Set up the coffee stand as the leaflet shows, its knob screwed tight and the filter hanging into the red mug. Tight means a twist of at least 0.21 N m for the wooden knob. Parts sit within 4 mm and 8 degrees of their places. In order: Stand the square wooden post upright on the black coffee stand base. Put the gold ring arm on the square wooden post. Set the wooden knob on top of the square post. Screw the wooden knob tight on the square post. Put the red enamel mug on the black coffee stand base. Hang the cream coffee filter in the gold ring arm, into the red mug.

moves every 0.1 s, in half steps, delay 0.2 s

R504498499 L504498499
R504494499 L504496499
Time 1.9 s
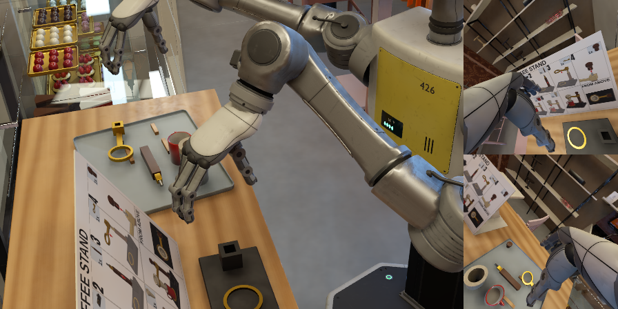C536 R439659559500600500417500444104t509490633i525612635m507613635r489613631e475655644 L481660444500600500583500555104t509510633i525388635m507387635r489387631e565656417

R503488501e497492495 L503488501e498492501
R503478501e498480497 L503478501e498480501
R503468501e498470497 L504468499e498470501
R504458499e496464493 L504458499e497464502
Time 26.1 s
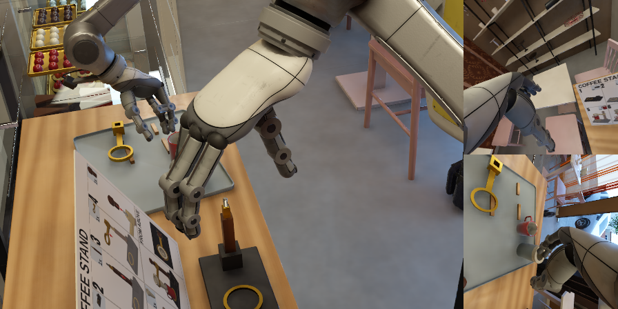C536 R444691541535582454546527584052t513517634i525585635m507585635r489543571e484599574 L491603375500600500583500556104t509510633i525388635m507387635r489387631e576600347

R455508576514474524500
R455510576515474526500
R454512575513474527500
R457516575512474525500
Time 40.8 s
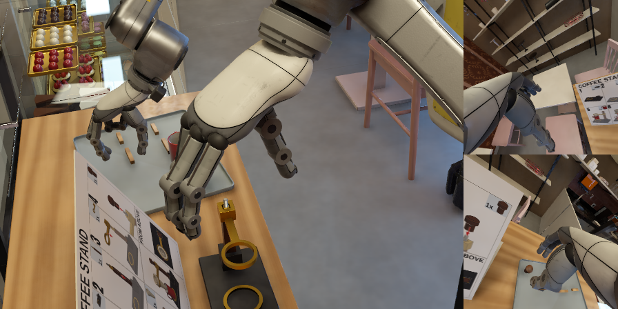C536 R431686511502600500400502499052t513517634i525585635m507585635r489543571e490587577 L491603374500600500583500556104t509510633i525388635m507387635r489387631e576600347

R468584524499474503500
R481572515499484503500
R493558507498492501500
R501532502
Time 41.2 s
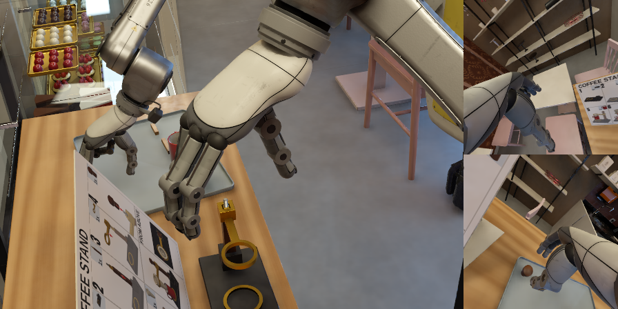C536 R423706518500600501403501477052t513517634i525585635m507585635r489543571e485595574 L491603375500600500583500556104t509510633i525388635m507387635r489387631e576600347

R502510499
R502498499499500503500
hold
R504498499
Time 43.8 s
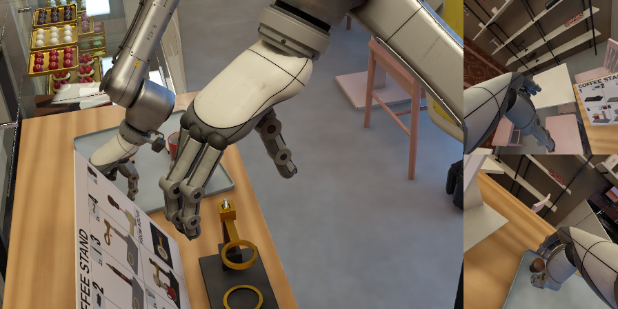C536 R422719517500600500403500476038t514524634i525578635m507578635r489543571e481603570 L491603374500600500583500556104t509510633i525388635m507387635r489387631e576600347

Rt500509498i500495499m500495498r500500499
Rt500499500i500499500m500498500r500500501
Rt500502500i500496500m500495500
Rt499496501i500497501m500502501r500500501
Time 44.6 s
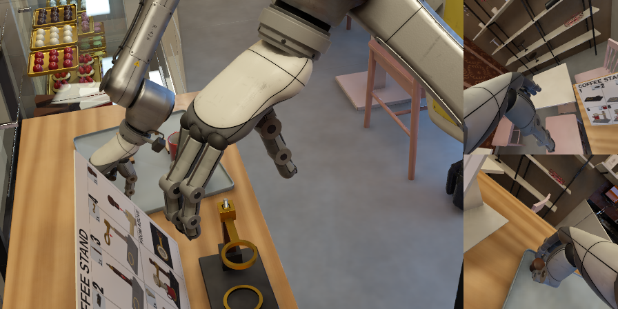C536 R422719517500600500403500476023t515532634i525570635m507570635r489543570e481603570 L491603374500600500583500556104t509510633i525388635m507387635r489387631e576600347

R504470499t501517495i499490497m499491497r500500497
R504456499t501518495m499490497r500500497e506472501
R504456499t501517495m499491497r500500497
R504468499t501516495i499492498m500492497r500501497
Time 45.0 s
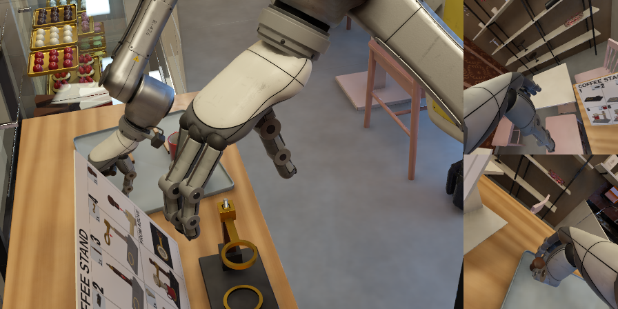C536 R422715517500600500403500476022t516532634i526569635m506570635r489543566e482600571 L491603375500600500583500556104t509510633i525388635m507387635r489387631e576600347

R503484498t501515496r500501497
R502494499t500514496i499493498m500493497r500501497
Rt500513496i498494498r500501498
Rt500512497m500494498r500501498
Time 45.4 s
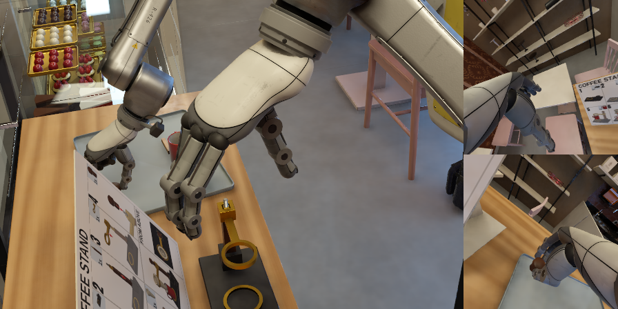C536 R422711517500600500403500476022t516532634i526569635m506570635r489544562e483597572 L491603374500600500583500556104t509510633i525388635m507387635r489387631e576600347

R514486493500494500500t500512497r500501499
R533466480500486500500t500512497r499502499
R550444466500478500500t500513497
R563432457500472500500t500514496
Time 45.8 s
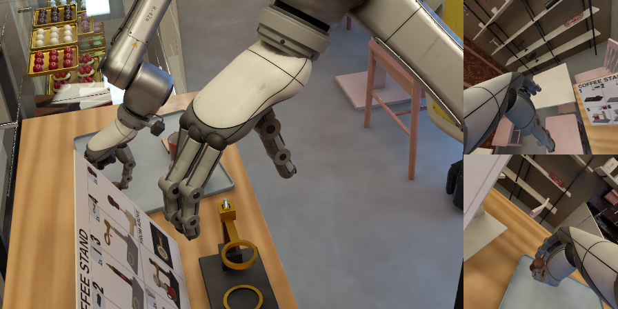C536 R425708515500600500404500472022t515531634i525569635m506570635r489546560e484595573 L491603375500600500583500556104t509510633i525388635m507387635r489387631e576600347

R571428452500466500500t500516495i499493498m500493497
R573426448499464498500t500518495i499492498m500492497
R577428446499464498500t500518494m500491496
R578432445499464498500t500518494i499491497
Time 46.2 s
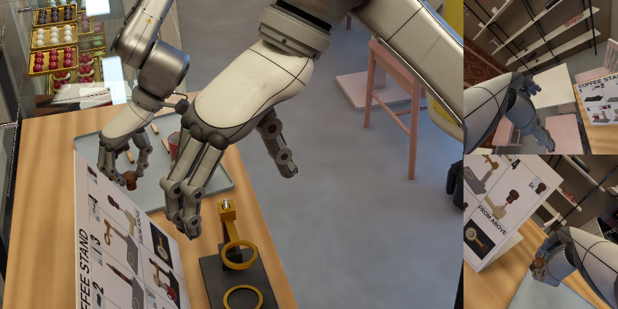C536 R438693506499600500413499451022t516532634i525569635m506570635r488547560e491589579 L491603374500600500583500556104t509510633i525388635m507387635r489387631e576600347

R582436442499462498500t500518494e513478505
R582438440499460498500t500518495m500491497
R584444439501460497500t500518494i499492498
R585452440501460497500t500519494i499491498
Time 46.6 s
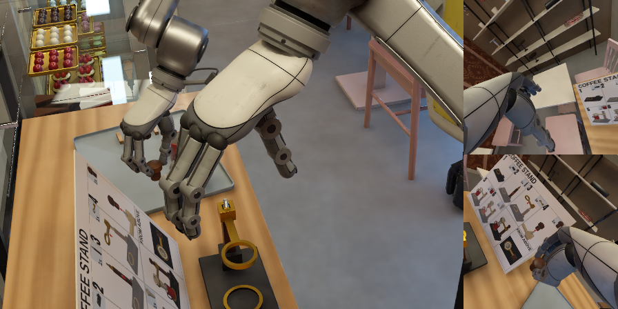C536 R453680494499600500429499429021t516532634i526569635m507570634r488547560e495584583 L491603375500600500583500556104t509510633i525388635m507387635r489387631e576600347

R584458439499460498500t500519494
R584464439499460498500t500518494
R583476441499460498500t500517495i498492498
R581488445499462498500t499516495e473486456
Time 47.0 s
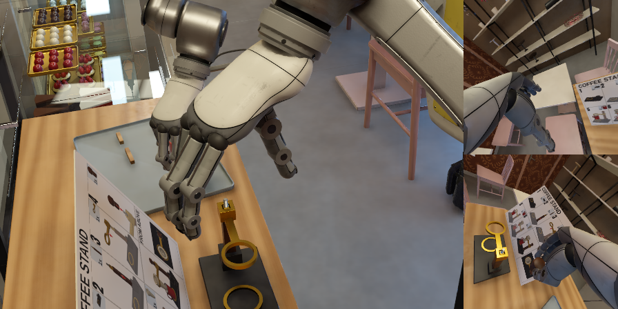C536 R470671482499600500452500412021t516532634i526569635m507570635r488547560e494582580 L491603375500600500583500556104t509510633i525388635m507387635r489387631e575600347

R565506456499470498500t499516496m500492497
R541528472499482498500t499515496i499493498
R523534487499492498500t499515496
Rt499509497i499496498m500495498
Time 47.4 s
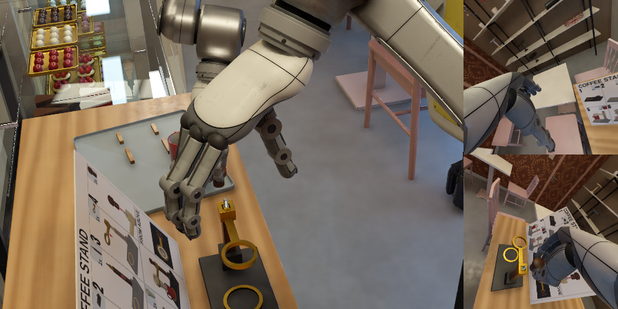C536 R481671473499600500470500404022t516532634i526569635m507570635r488547560e490580574 L491603374500600500583500556104t509510633i525388635m507387635r489387631e575600347

R506502498500498500500t498508498i499496499
Rt498508498
Rt499511497
R503500498t499512496
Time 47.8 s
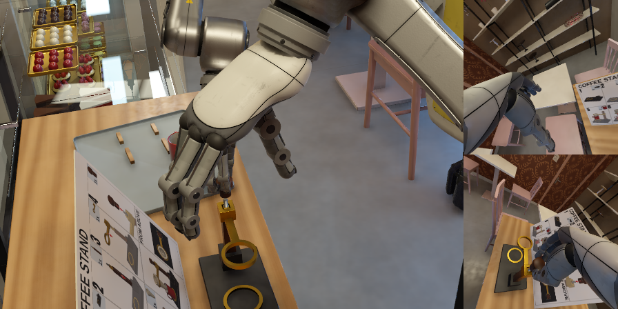C536 R483675472500600500473500404023t515531634i526569635m507570635r488547560e487581571 L491603375500600500583500556104t509510633i525388635m507387635r489387631e575600347

R501506497t499512497
R501510497t499511497
R502510499t499511497i499495498m500494498
R503510501t499511497
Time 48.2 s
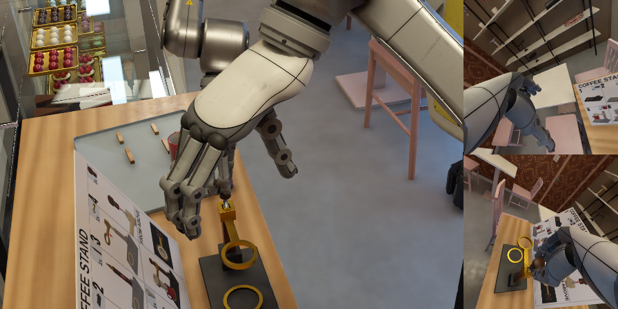C536 R483676472500600500473500404022t516532634i526570635m507570635r488547560e487582570 L491603374500600500583500556104t509510633i525388635m507387635r489387631e575600347

R504512499t499511497
R504512499t499512497i499494499
R503512498t499513496m500493497
R502510499t499514496
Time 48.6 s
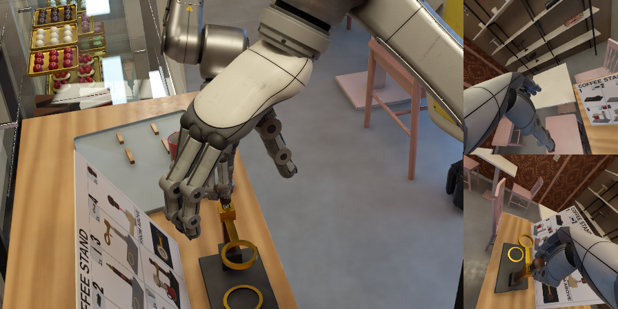C536 R483679472500600500473500404022t516532634i526570635m507570635r488547560e486583569 L491603375500600500583500556104t509510633i525388635m507387635r489387631e575600347

Rt499513496i499494498
Rt499514496
Rt499516496i499493498m499492498
Rt499519494i499492497m499491497
Rt500510498i499496499m500495499
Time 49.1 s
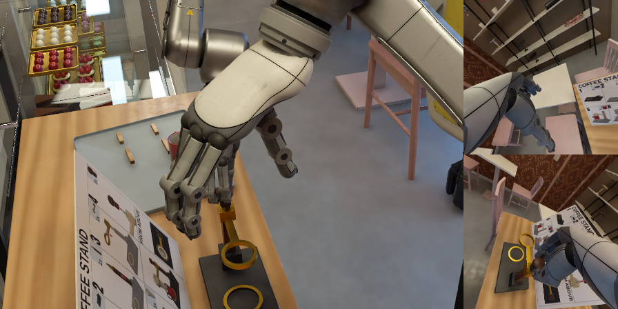C536 R483680471500600500473500404022t515532634i526569635m507570635r488547560e485583568 L491603374500600500583500556104t509510633i525388635m507387635r489387631e575600347

Rt500499500i499500500m501500500
Ri500501500m501501500
Rt500499500i500501500
Ri500501500m500501500
Rt500499500i500501500m500501500
Rt499496500i500504500m500504500
R504498499i500504500m500504499
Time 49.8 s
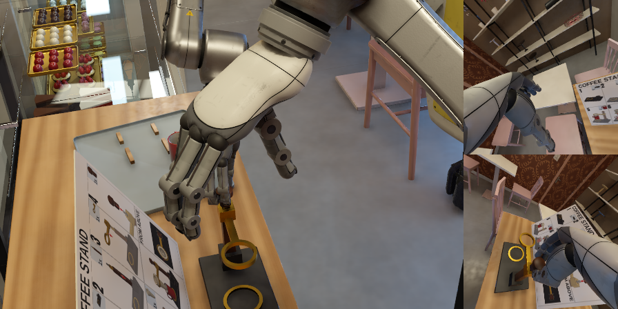C536 R482681472500600500473500404026t515530634i526571635m507572635r488547560e485583568 L491603374500600500583500556104t509510633i525388635m507387635r489387631e575600347

Rt500498500m500502500
R504498499t500499500i500502500m500501500r500498505
R504496499t500499500r500499505
R503494498m499501500r501499506
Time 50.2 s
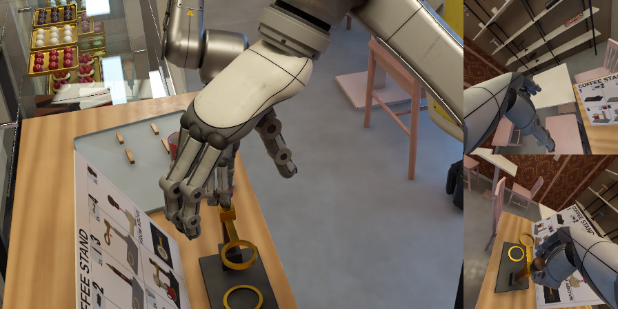C536 R483681472500600500473500404033t515526634i526575635m507575635r488546561e485583568 L491603375500600500583500556104t509510633i525388635m507387635r489387631e575600347

R502494496r501499506
hold
Rt500499500r500498504
Rt500501500i500499500
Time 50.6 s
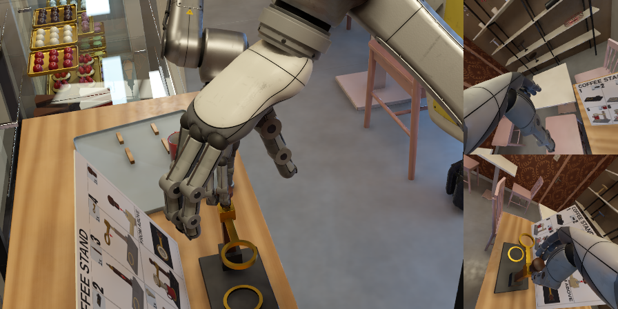C536 R482680471500600500473500404035t514526634i526576635m507576635r489544569e485583568 L491603375500600500583500556104t509510633i525388635m507387635r489387631e575600347

Rt501504500i500496500m500496500
hold
Ri500496500
Rt500503500i500496500m500496500
Rt500498500
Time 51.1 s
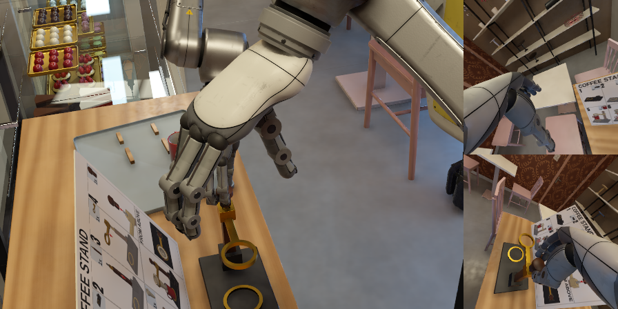C536 R482680471500600500473500404028t515529634i526573635m506573635r489543571e485583568 L491603375500600500583500556104t509510633i525388635m507387635r489387631e575600347

Rt500501500i499500500m500501500
Rt501510498i499497499m500498499r500501498
Rt502519495i499493498m500494498r500500497
Rt501512497i500495499m500496499r500500497
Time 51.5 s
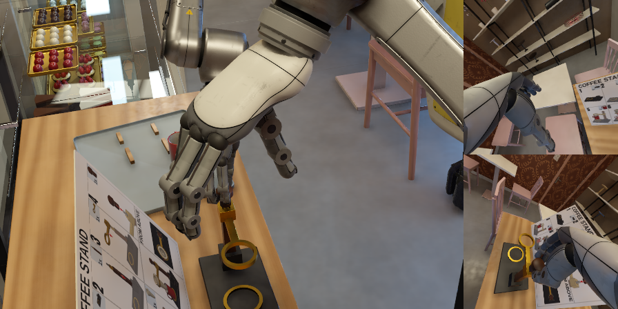C536 R482680471500600500473500404025t515529634i525570635m506571634r489543571e485583568 L491603374500600500583500556104t509510633i525388635m507387635r489387631e575600347

Rt500511497i499494498r500500497
Rt500513496i499493498m500495498r500500497
Rt500513496r500500497
Rt501515496i499492498m500493498r500501497
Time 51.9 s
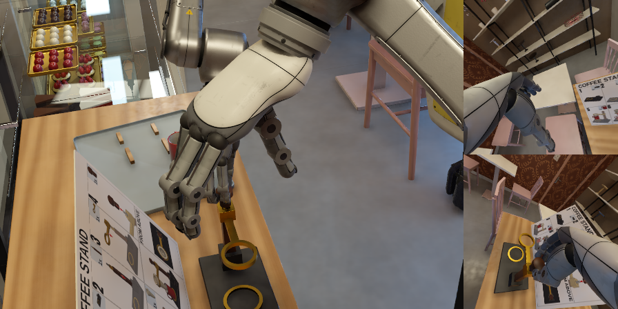C536 R482680471500600500473500404023t515531634i526570635m507570634r489544567e485583568 L491603375500600500583500556104t509510633i525388635m507387635r489387631e575600347

Rt501515496m500494498r500501497
Rt501515496r500501497
Rt501515496r500501497
R506498498t501515496
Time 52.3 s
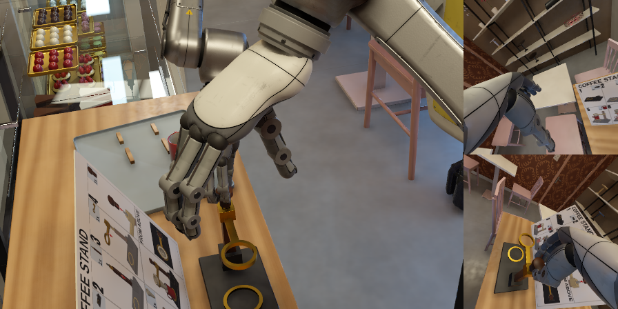C536 R482680471500600500473500404022t515531634i526569635m507569634r489545563e485583568 L491603375500600500583500556104t509510633i525388635m507387635r489387631e575600347

Rt501515496r500501499
Rt501515496r500501499
Rt501515496
Rt501515496
Rt501514496
Rt500507498i499496499m500497499
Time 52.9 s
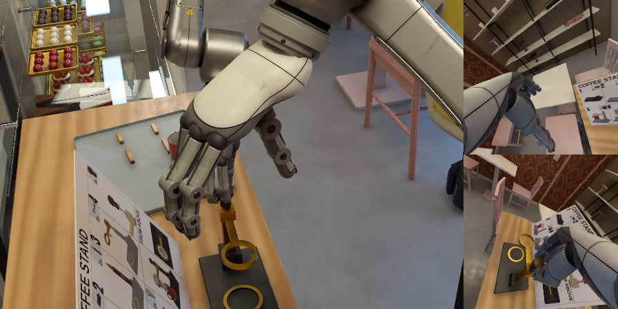C536 R483680471500600500473500404024t515530634i526570635m507569634r489546560e485583568 L491603374500600500583500556104t509510633i525388635m507387635r489387631e575600347

Rt500501500i500501500m500499500
Rt500499500m500501500
Ri500501500
Rt500500499i500501500m500502500
Rt500499500i500502500
Rt500497500i500504500m500504500
Rt499497500
Rr500500501
Ri500502500m500502500r500498505
Rr500499506
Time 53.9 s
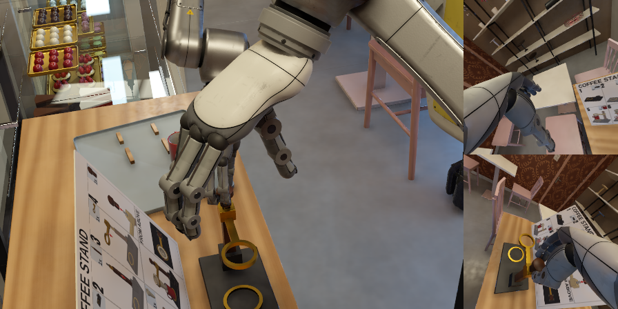C536 R483680471500600500473500404032t515526634i526574635m507574634r489546560e485583568 L491603374500600500583500556104t509510633i525388635m507387635r489387631e575600347

Rm500502501r500499506
Rt500499501r500499506
Rr500499505
Rt500502500i500498500m500497500
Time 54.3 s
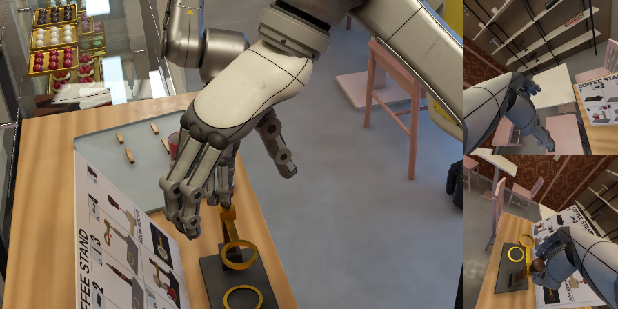C536 R483680471500600500473500404035t514525634i526576635m507576635r489545567e485583568 L491603374500600500583500556104t509510633i525388635m507387635r489387631e575600347

Rt501505500i500496500m500495500
Rt501506500m500495500
Ri500496500m500495500
Rt500499500i500496500
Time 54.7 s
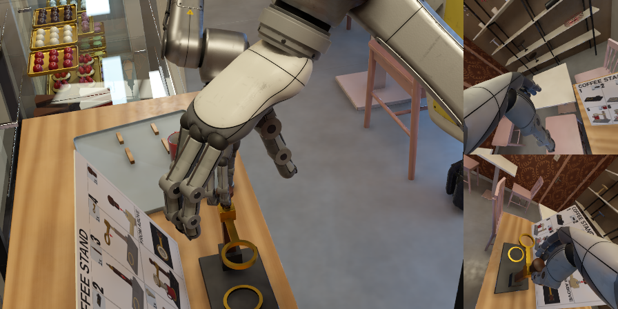C536 R483680471500600500473500404030t515528634i526573635m507573635r489544571e485583568 L491603374500600500583500556104t509510633i525388635m507387635r489387631e575600347

Rt500503499i499500500m500499499
Rt501512497i499497499m500496498r500500498
Rt502518495i499495498m500494497r500500497
Rt501517495r500500497
Rt501516495i499493498m499492497r500500497
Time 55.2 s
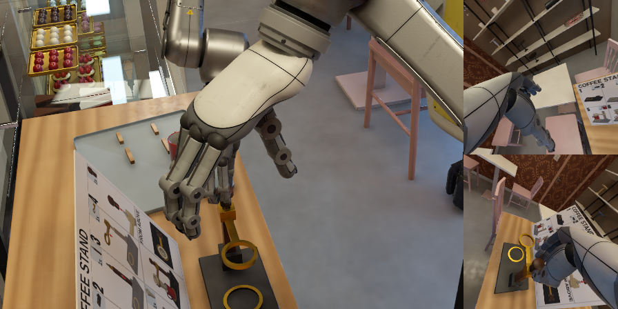C536 R483680471500600500473500404024t515531634i525570635m507570635r489544570e485583568 L491603374500600500583500556104t509510633i525388635m507387635r489387631e575600347

Rt501516495r500500497
Rt501516495r500500497
Rt501517495r500501497
Rt500508498i500496499m500496499r500500499
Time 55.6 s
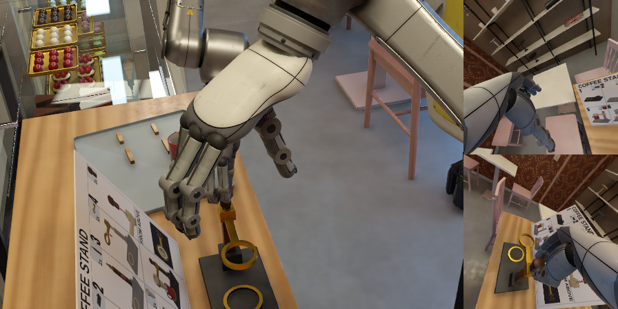C536 R483680471500600500473500404022t515532633i525570635m506570635r489544566e485583568 L491603375500600500583500556104t509510633i525388635m507387635r489387631e575600347

Rt500501500i501500500m501500500r500500502
Rt500499500i500501500m500501500
Rm500501500
Rt500500499i499502500m500501500
Rt500500499m500502500
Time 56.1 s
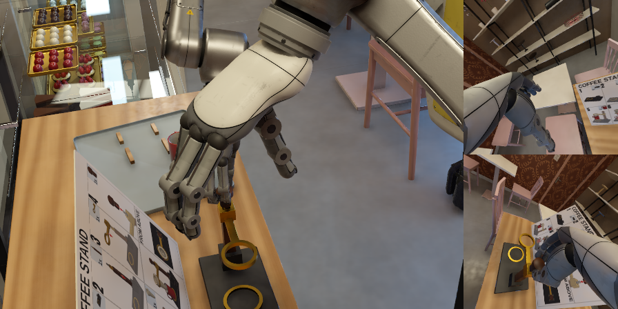C536 R483680471500600500473500404027t515529634i525572635m506571635r489544566e485583568 L491603374500600500583500556104t509510633i525388635m507387635r489387631e576600347

Rt500498500i500503500m500503500
Rt500498500i500502500
Rt500498500m500502500
Ri500501500m500502500r500500501
Rt500499500i500502500m500502500r500499503
Rt500499501i501502501r500499504
hold
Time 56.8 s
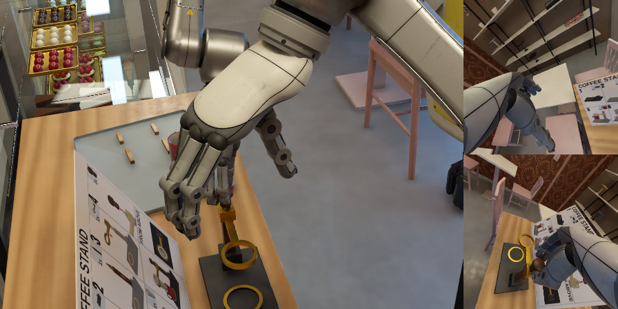C536 R483680471500600500473500404032t515526633i525574635m506575635r489544567e485583568 L491603374500600500583500556104t509510633i525388635m507387635r489387631e575600347

Rt500499500m500501500r500500502
Rt500503500i500498500m500497500
Rt501505500i500494500m500496500
Rt501504501
Rt501504500i500495500m500496500
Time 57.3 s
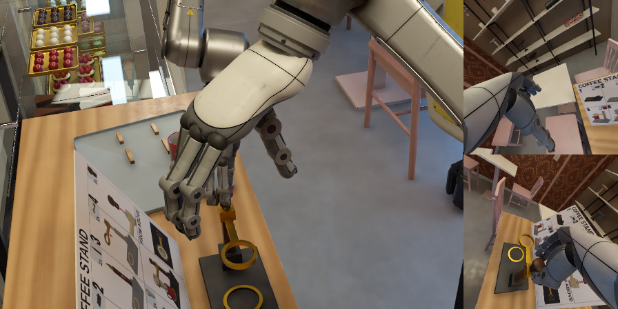C536 R483680471500600500473500404032t515527634i526575636m506575635r489543571e485583568 L491603374500600500583500556104t509510633i525388635m507387635r489387631e575600347

Rt500502499i500499499m501500500
Rt501509498i499496499m500497499r500500499
Rt501518494i499492497m500493497r500500497
Rt502523493i498489497m499490496
Rt502522493r500500497
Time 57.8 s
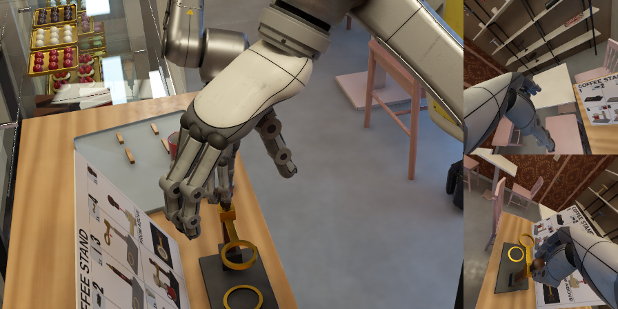C536 R483680471500600500473500404024t515530634i526570635m507571635r489543571e485583568 L491603375500600500583500556104t509510633i525388635m507387635r489387631e575600347

Rt502522493i498488497m500490497r500500497
Rt502522493r500500497
Rt501521493i499489497m500491497r500500497
Rt501520494i499490497m500492497r500501497
